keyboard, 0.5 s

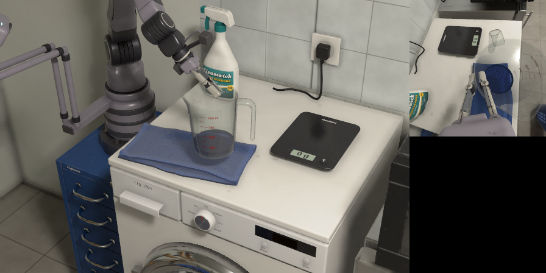R 3 752 1310, 63 76 -13, -15 -4 -99, 5. Camera 939, -2 56 83, 100 3 0

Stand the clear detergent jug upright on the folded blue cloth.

> a61 f8 w49 x5
